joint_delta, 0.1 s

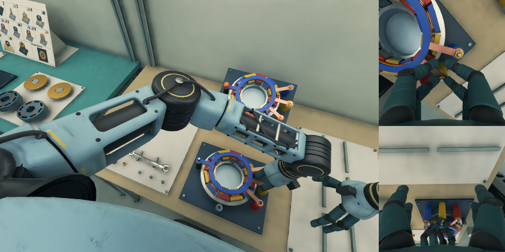R joints 81 86 -106 123 -93 60 36, 351 -291 987, 0 26 -97, -100 1 0, 112, tips 19 -66 132, 19 66 131, -19 66 131, -19 -66 131. L joints 77 -14 -104 73 77 -80 -137, 366 -139 972, 6 6 -100, 68 -74 0, 7, tips 19 11 131, 19 -12 131, -19 -12 131, -19 12 131. Torso joints 844. Base. Camera 119 24 1531, 51 21 -83, 38 -93 0

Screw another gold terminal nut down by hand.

Rt500500500i500500500m500500500r500499500 L503499497502497503469501t500500500i500500500m500508497r500493497 B500500500
